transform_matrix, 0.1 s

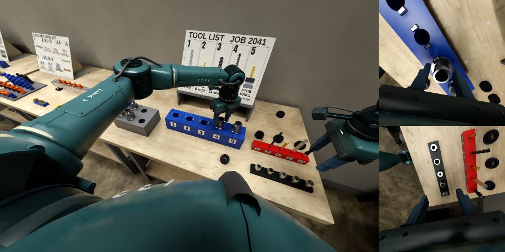R 389 -294 991, 0 0 -100, 100 -6 0, 60. L 526 1 920, 0 0 -100, 65 -76 0, 48. Base. Head 17 48. Camera 104 23 1332, 63 19 -75, 29 -96 0
right matrix: 0.062 0.998 0.001 0.389 0.998 -0.062 0.000 -0.294 0.000 0.001 -1.000 0.991; gripper: 0.060
left matrix: 0.761 0.649 -0.003 0.526 0.649 -0.761 -0.002 0.001 -0.003 0.000 -1.000 0.920; gripper: 0.048
base: 0.000 0.000 0.000
head: 0.296 0.846

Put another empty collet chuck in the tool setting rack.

right matrix: 0.062 0.998 0.001 0.389 0.998 -0.062 0.000 -0.293 0.000 0.001 -1.000 0.991
left matrix: 0.763 0.646 0.001 0.526 0.646 -0.763 -0.001 0.002 0.000 0.002 -1.000 0.940
